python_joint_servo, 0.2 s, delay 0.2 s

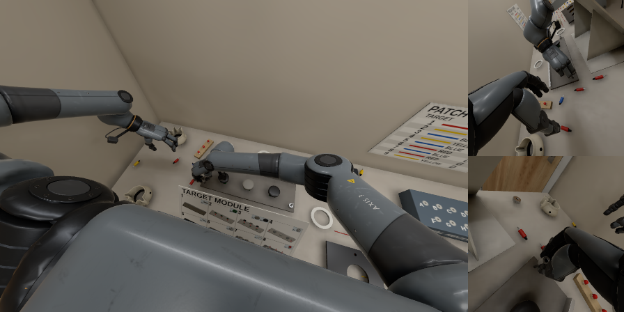R joints 65 -1 -95 68 90 -35 -37, 373 252 64, 0 0 -100, -33 94 0, 11, tips 17 33 123, 25 62 124, 6 60 124, -14 43 56. L joints 37 103 -69 103 145 -46 -91, 410 433 193, 0 0 -100, -36 93 0, 70, tips 17 -4 124, 27 -90 125, 6 -90 125, -13 -40 66. Torso joints 812. Base. Head 17 57. Camera 117 21 753, 52 16 -84, 29 -96 0
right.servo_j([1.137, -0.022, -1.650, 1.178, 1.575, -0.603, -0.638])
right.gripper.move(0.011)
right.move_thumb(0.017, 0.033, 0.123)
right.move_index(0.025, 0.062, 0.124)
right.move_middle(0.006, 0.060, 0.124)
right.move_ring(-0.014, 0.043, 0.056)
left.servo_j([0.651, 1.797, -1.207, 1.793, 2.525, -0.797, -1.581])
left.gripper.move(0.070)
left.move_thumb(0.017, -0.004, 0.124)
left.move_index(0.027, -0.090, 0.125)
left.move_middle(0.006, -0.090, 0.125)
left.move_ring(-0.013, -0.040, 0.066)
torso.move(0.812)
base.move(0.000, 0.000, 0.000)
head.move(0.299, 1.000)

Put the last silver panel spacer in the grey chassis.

right.servo_j([1.092, -0.041, -1.624, 1.137, 1.550, -0.623, -0.672])
right.gripper.move(0.000)
right.move_thumb(0.018, 0.045, 0.120)
right.move_index(0.024, 0.054, 0.122)
right.move_middle(0.006, 0.054, 0.121)
right.move_ring(-0.013, 0.043, 0.056)
left.servo_j([0.649, 1.793, -1.208, 1.790, 2.524, -0.796, -1.583])
left.move_ring(-0.013, -0.040, 0.067)
torso.move(0.813)
